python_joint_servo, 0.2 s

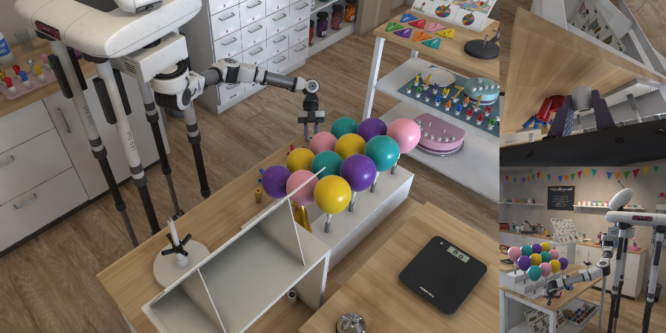R joints -105 75 101 68 54 77 99, 543 440 802, 42 -56 -71, 80 60 0, 28. Torso joints 687. Base. Camera 1250 -767 2004, -47 54 -70, 78 63 -5
arm.servo_j([-1.834, 1.300, 1.762, 1.182, 0.950, 1.346, 1.736])
arm.gripper.move(0.028)
torso.move(0.687)
base.move(0.000, 0.000, 0.000)

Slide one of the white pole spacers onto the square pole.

arm.servo_j([-1.844, 1.333, 1.758, 1.212, 0.927, 1.353, 1.714])
arm.gripper.move(0.001)
torso.move(0.688)
